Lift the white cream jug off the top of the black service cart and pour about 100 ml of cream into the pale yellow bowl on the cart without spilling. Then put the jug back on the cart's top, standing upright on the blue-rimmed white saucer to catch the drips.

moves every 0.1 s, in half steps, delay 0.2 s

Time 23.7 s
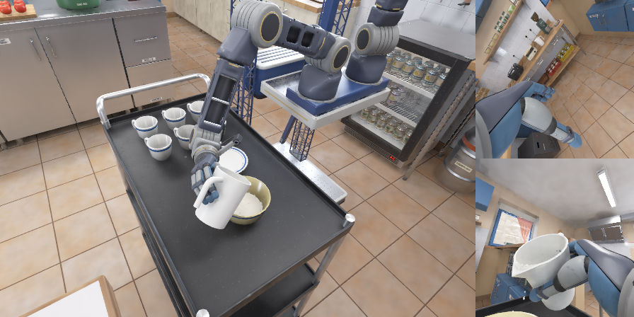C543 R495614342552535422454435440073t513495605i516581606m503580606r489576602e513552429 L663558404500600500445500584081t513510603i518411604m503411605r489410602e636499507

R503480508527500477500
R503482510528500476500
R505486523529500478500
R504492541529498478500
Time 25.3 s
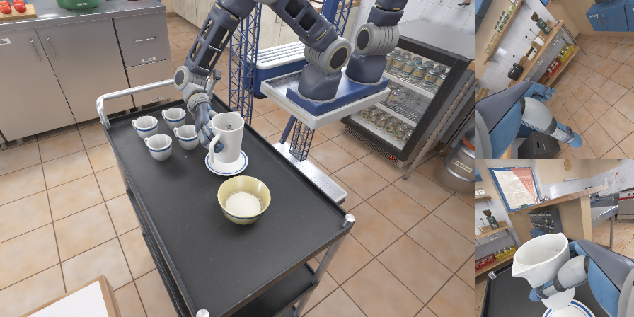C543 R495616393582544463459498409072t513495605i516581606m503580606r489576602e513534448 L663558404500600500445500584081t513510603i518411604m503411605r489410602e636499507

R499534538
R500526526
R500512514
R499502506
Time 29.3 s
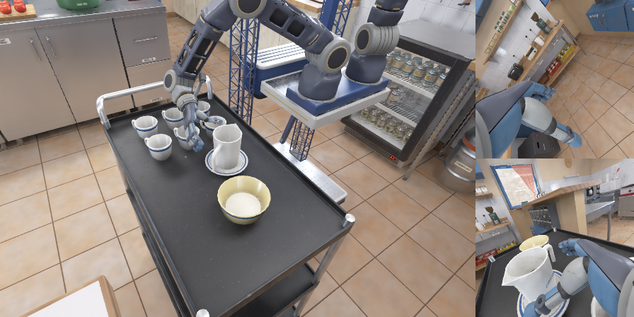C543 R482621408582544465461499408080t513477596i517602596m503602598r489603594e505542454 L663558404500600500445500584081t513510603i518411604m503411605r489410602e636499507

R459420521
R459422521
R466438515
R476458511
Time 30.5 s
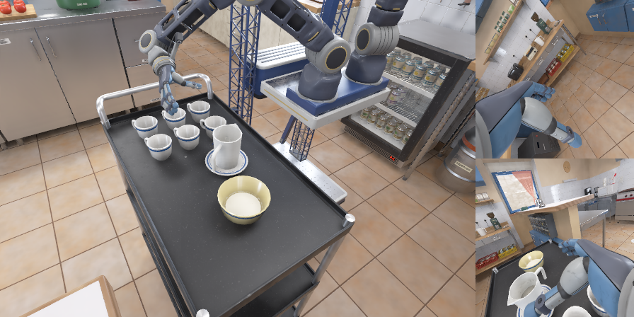C543 R469599413582544464461499408080t513477596i517602596m503602598r489603594e507537460 L663558404500600500445500584081t513510603i518411604m503411605r489410602e636499507

hold
hold
hold
hold
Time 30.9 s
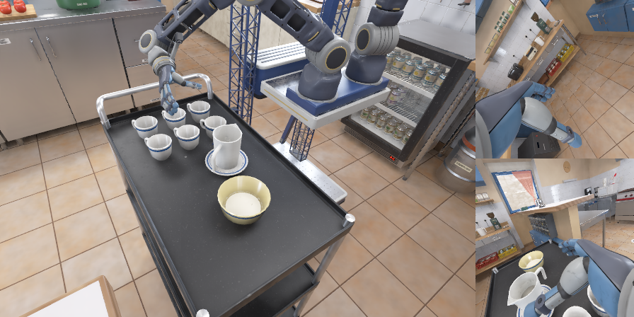C543 R469599413582544464461499408080t513477596i517602596m503602598r489603594e507537460 L663558404500600500445500584081t513510603i518411604m503411605r489410602e636499507

hold
hold
hold
hold
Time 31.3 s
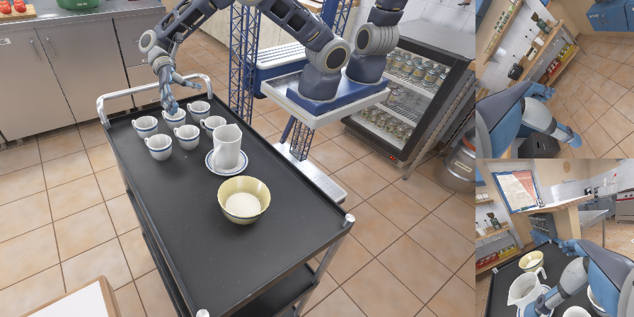C543 R469599413582544464461499408080t513477596i517602596m503602598r489603594e507537460 L663558404500600500445500584081t513510603i518411604m503411605r489410602e636499507

hold
hold
hold
hold
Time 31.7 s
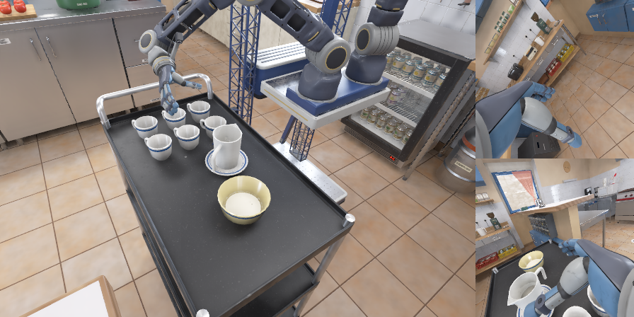C543 R469599413582544464461499408080t513477596i517602596m503602598r489603594e507537460 L663558404500600500445500584081t513510603i518411604m503411605r489410602e636499507

done
